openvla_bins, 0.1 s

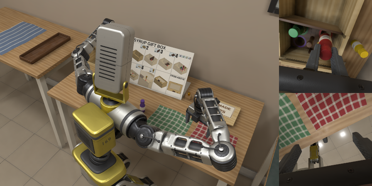R 275 164 1247, 1 74 67, 68 49 -55, 110. L -193 -279 1792, 0 74 67, 51 -58 64, 22. Base. Camera 1150, 0 -74 -67

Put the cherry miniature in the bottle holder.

128 128 128 128 128 128 255 128 133 132 128 128 128 0 128 128 128
